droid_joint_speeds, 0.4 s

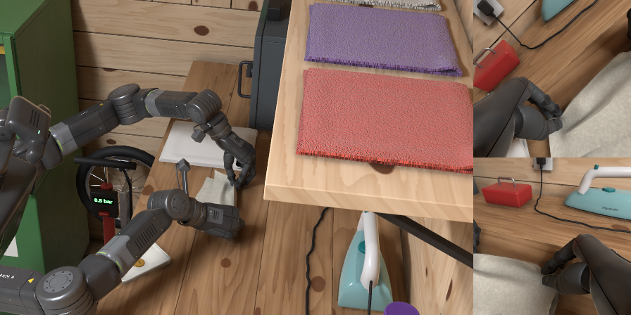R joints 125 21 -88 85 -108 52 -95, 678 66 18, 8 59 -80, 99 -1 10, 0, tips 15 39 126, 25 51 126, 8 56 126, -10 40 59, -21 40 53. L joints 129 45 -85 80 84 -76 29, 681 246 16, -1 -3 -100, -99 16 0, 0, tips 15 -37 125, 25 -50 126, 6 -55 126, -10 -41 58, -21 -40 53. Torso joints 78. Camera 805 -1278 1103, -7 83 -55, 99 12 5

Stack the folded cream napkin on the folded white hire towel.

[0.06, 0.01, 0.05, 0.01, 0.07, 0.05, -0.04, 1.00, 0.000, -0.002, 0.001, 0.000, 0.000, 0.000, 0.000, 0.000, 0.000, 0.000, 0.001, -0.003, -0.001, 0.002, -0.002, 0.07, -0.02, 0.04, -0.04, 0.04, -0.09, -0.04, 0.99, 0.000, -0.002, 0.000, 0.000, 0.000, 0.000, 0.000, 0.000, 0.000, 0.000, -0.002, -0.002, -0.001, -0.003, -0.003, 0.001]
